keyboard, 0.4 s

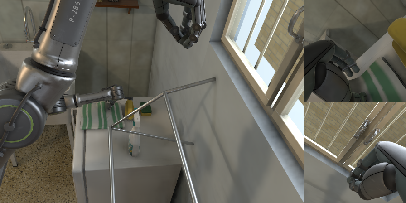R 91 270 514, 27 96 4, 95 -27 14, 0, tips 18 54 146, 27 61 150, 5 59 148, -15 61 145, -33 63 130. L -149 1162 1230, -26 96 6, 18 10 -98, 46, tips 18 -24 148, 25 -87 149, 5 -87 149, -15 -88 145, -33 -91 130. Camera 1190, 7 67 74, 99 -11 0

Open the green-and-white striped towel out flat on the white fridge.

L> d1 f2 s3 x10 thumb 0 -5 0 index 0 6 0 middle 0 5 0 ring 0 5 0 little 0 5 0
